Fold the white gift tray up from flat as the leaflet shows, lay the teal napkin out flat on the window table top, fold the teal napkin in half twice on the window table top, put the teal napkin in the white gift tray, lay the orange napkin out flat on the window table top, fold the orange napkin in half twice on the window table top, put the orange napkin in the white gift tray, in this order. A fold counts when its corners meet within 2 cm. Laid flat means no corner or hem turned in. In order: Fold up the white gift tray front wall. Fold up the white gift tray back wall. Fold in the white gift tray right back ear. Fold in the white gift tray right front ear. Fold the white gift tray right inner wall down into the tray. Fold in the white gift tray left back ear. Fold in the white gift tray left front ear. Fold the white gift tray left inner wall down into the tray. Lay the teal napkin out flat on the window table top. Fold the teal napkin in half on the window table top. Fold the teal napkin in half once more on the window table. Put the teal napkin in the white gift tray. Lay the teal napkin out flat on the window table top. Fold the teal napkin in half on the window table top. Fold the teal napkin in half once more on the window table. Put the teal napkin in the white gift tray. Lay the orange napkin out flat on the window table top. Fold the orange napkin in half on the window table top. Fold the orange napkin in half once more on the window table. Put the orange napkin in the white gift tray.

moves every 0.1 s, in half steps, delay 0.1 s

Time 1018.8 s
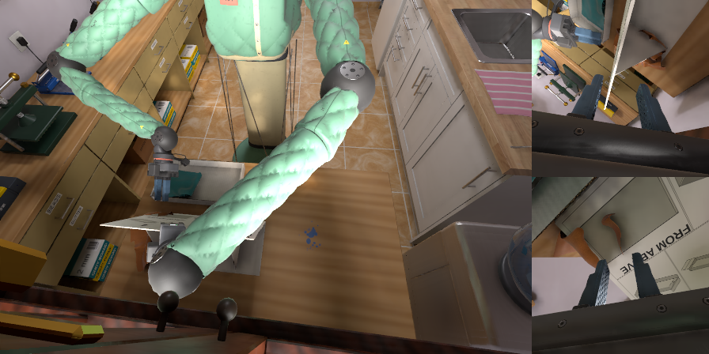C557 R396685351492552415587462469031e303627472 L428640302452573548490550414044e540586370

R504498502
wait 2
L503496503
hold
L503496503
hold
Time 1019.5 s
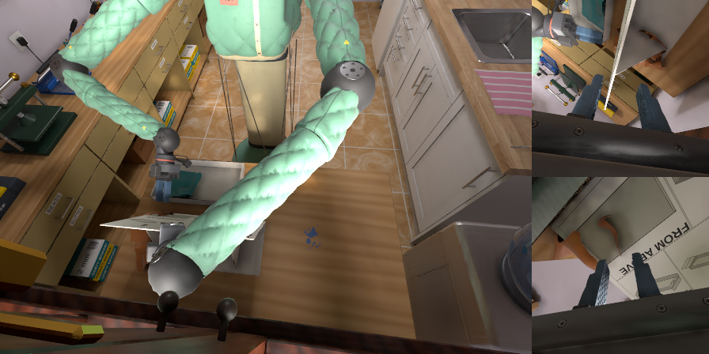C557 R397685350491550414586460468031e304629471 L428640302452573548490550414044e540586370

L502496505
hold
L503496503
R502498501500500500503 L503496503500500500503
R501500498 L501500509
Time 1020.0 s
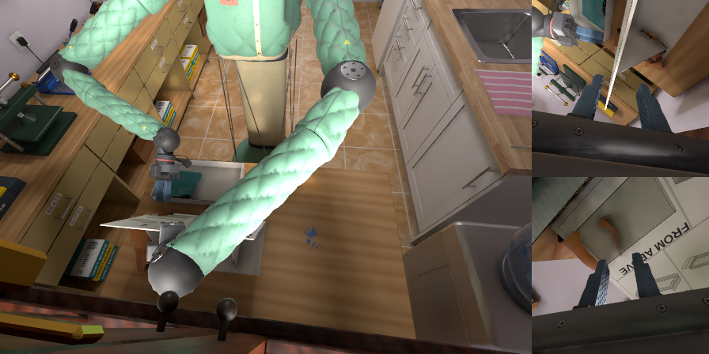C557 R397685350491550414586460468031e304629471 L428640303452573548490550414044e540586370

R500502494500500500493 L498504514500500500494
R500504489 L497510523
R502506486500500500491 L494512526500500500490
R500506485e512504481 L494518526
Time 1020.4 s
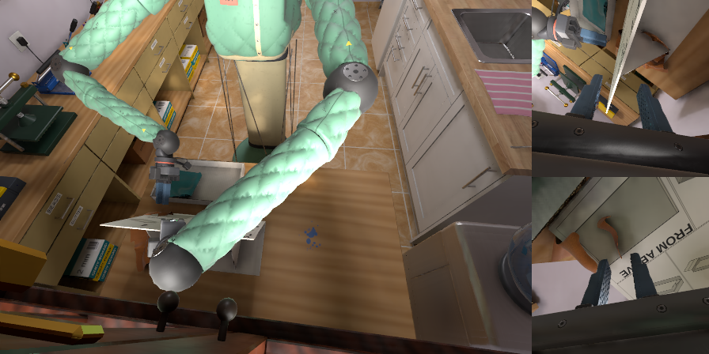C557 R397686348491550414586460468025e304629471 L427642306452573548491551414037e542587371

R498506484 L495522524500500500497
R498506484 L495524522
R502508486500500500497 L494520521e476516501
R501506487 L495514517
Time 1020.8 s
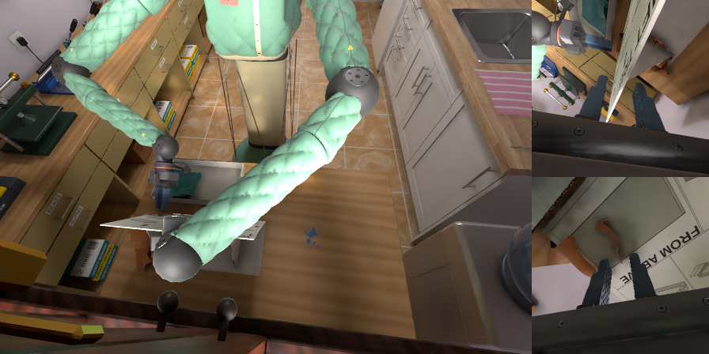C557 R396688344491550414586460468022e305630469 L425647310452573549491551414034e543590371

R501504492 L498508510
R502500496 L501504507
L502498505499500502503
L503496503
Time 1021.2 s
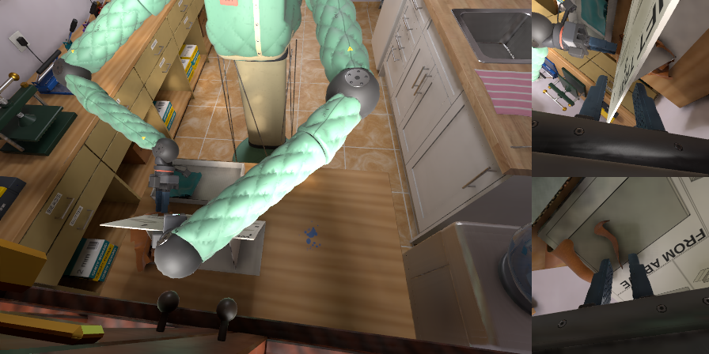C557 R396690342491550414586460468022e306631468 L424649312452573549491551414034e544591371

L504498502500500500477
hold
L501496503
hold
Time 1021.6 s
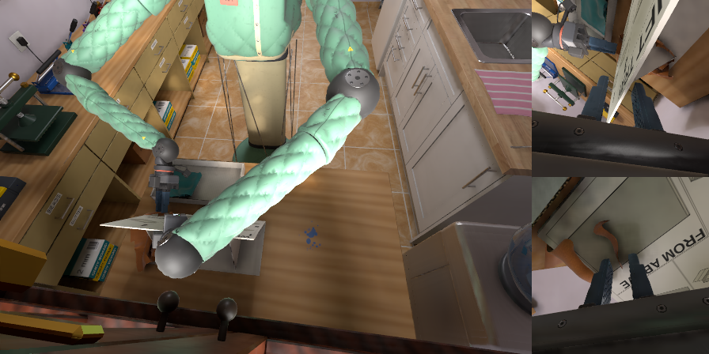C557 R396690342491550414586460468022e306631468 L424650312452573548490551414021e544591371

L503496503
hold
L503496503500500500489
hold
R502496501499500502496
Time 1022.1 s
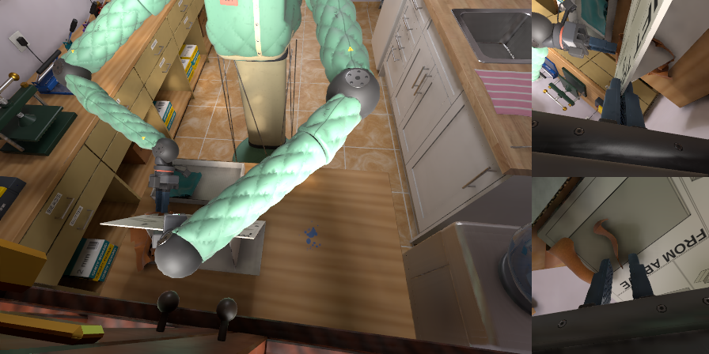C557 R396690342491550414586460468022e306631468 L424650312452573549491551414003e544591371

R500502494 L504494502
R501506487500500500500 L504494502500500500500
R501506487
R501502492e510500485
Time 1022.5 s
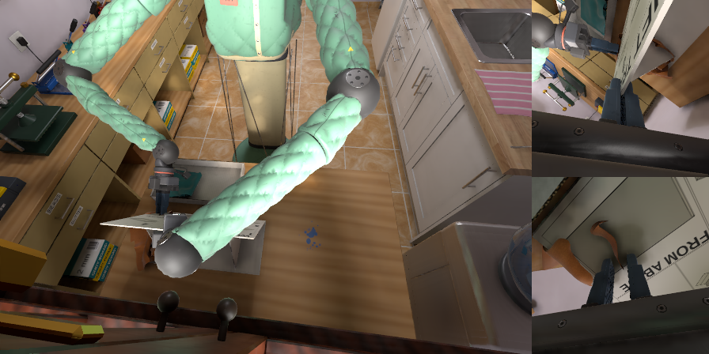C557 R396691341491550414586460468018e307632467 L424650312452573548490550414003e544591371

R502500496
hold
hold
hold
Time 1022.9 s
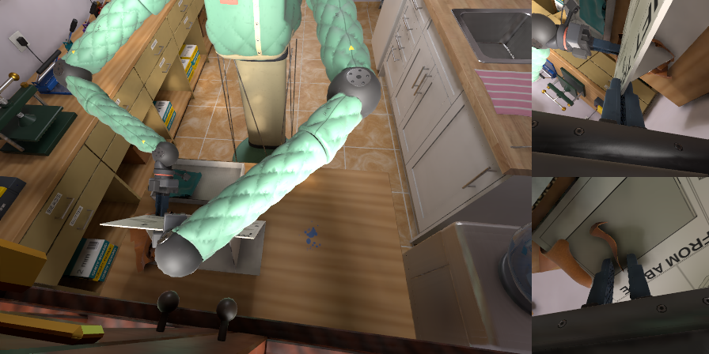C557 R396691339491550414586460468018e308631466 L424649312452574547491550414003e544591371

R500498500500500500482
hold
hold
hold
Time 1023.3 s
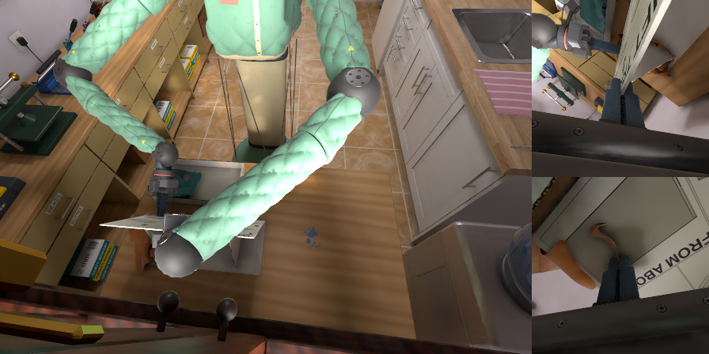C557 R395691339491550414586460468002e308631466 L424650312452574548491550414003e544591371

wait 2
R502494501
R500490500
R498484495
R496480494
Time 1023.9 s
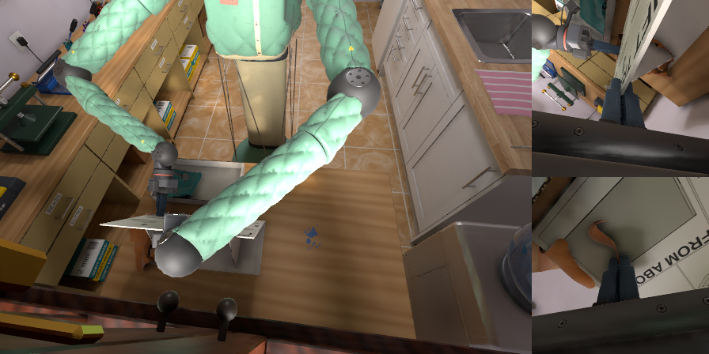C557 R395691339491550414586460468002e307631466 L424650312452574548491550414003e544591371

R497476492
R495476491
R496474490
R494472489
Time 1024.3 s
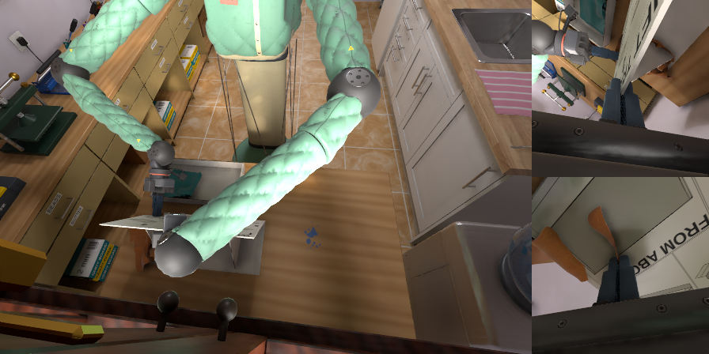C557 R394687337491550414586460468002e307629466 L424650312452574547491550414003e544591371

R492472488e501486481
R492472488
R494474487
R497478490
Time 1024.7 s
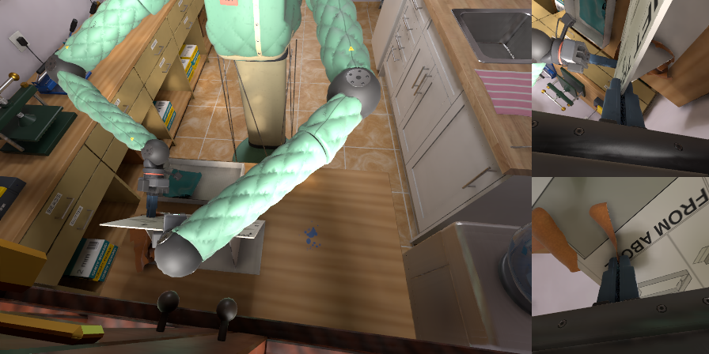C557 R392681334491550414586460468002e305626465 L424650312452574547491550414003e544591371

R499482493
R498486495
R499490497
hold
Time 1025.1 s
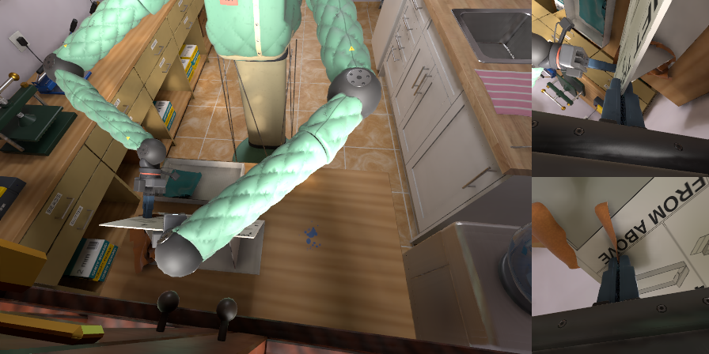C557 R391679332491550414586460468002e305624464 L424649312452574547491550414003e545591371

hold
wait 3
R503492499
R502486494
R503478488
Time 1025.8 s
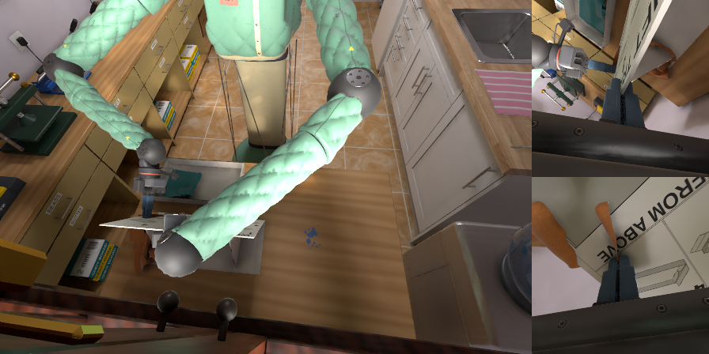C557 R391678332491550414586460468002e305624464 L424650312452574547491550414003e544591371

R502470484
R502466484
R501464481e508488475
R501464481
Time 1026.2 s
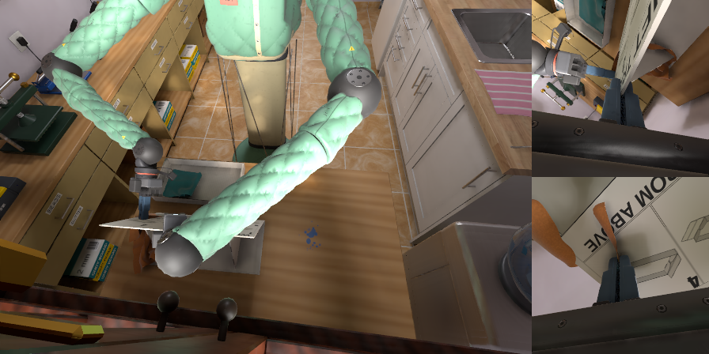C557 R391673329491550414586460468002e305623462 L424649312452574547491550414003e544591371

R500464483
R500464483
R499464482
R500464483
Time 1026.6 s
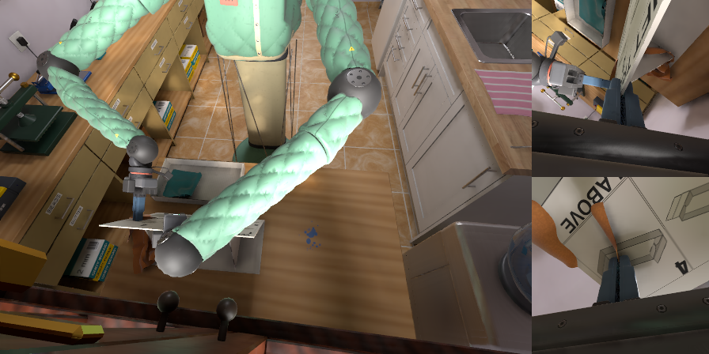C557 R390666325491550414586460468002e305620459 L424650312452574547492550414003e545591371

R502464484e510486476
R502464484
R500464483
R502464484
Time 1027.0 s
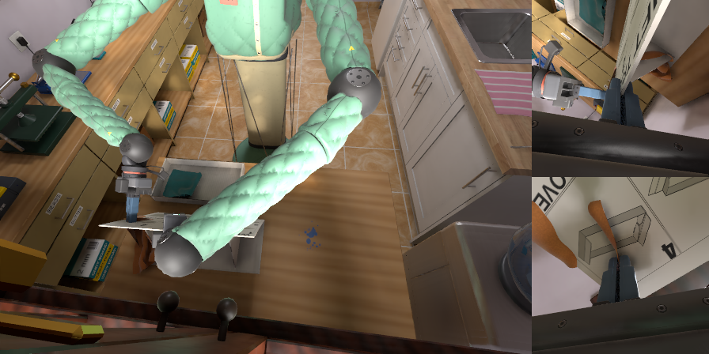C557 R390659321491550414586460468002e306616457 L424649312452574547491550414003e544590371

R502464484
R503472488
R501482492
R502490496
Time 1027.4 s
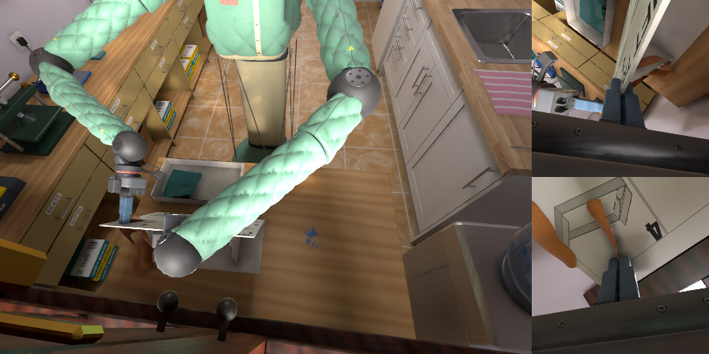C557 R390653318491550414586460468002e306614455 L424650312452574548491550414003e544590371

hold
hold
hold
hold
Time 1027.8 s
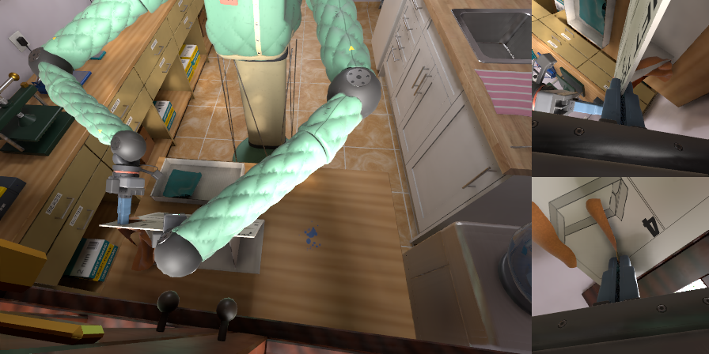C557 R390652317491550414586460468002e306614454 L424650312452574547492550414003e544590371

hold
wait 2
R504496502
R503494499
R503488497
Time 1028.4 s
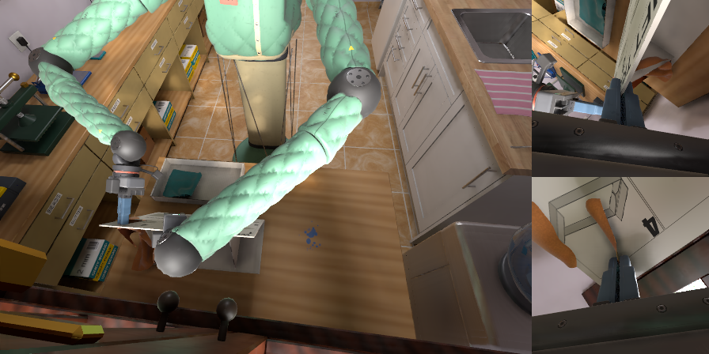C557 R390652317491550414586460468002e306614454 L424650312452574547492550414003e544590371

R501478492
R503472488e510490476
R502468484
R502466484
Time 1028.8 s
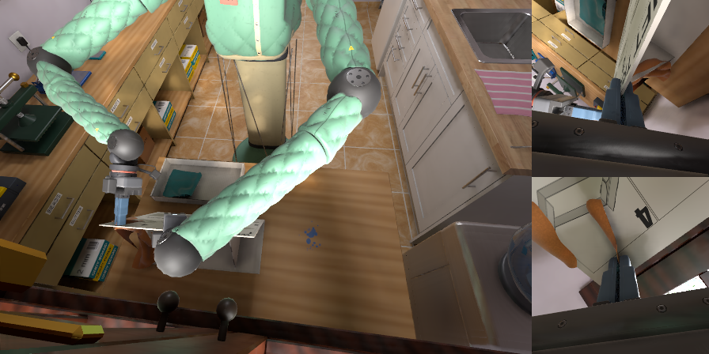C557 R390649315491550414586460468002e306612453 L424650312452574547491550414003e544591371

R502466486
R503468486
R502468486
R502468486
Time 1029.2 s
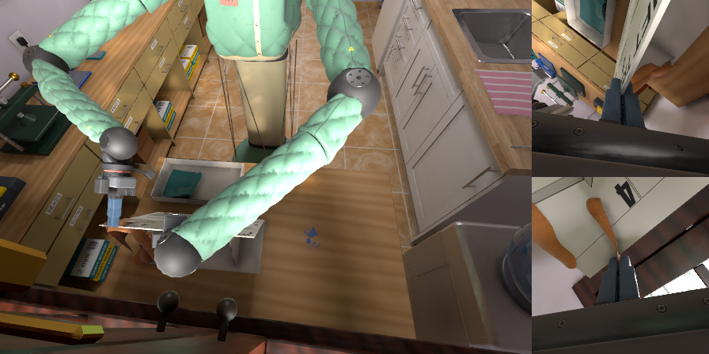C557 R390643312491550414586460468002e307610450 L424650312452574548491550414003e544591371

R502466486
R502466486e512486477
R502466486
R502468486
